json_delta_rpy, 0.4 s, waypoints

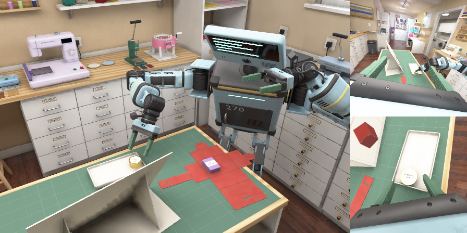R 573 -375 67, 57 -14 -81, -25 -97 -1, 73. L 457 44 383, 59 -80 -8, -80 -59 -8, 110. Base. Camera 1406 101 798, -80 -30 -51, -35 94 -1

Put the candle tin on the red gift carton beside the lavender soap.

{"right": {"position": {"x": 22.3, "y": -5.8, "z": -35.1}, "rotation": {"roll": -0.1, "pitch": -0.1, "yaw": 0.1}}, "left": {"position": {"x": 0.1, "y": -0.1, "z": -0.1}}, "base": {"forward": 0.0, "left": 0.1, "turn_left": 0.0}}
